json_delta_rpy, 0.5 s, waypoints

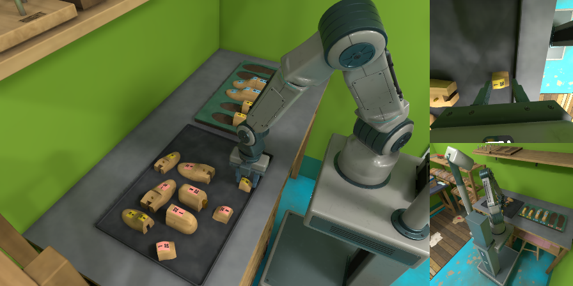R 373 150 36, 0 0 -100, -100 -5 0, 44. Base. Camera 202 727 802, 31 -63 -71, -90 -44 0

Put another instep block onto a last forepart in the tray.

{"arm": {"position": {"x": 3.0, "y": -0.5, "z": -5.7}}, "base": {"forward": 0.2, "left": 0.0, "turn_left": 0.0}}
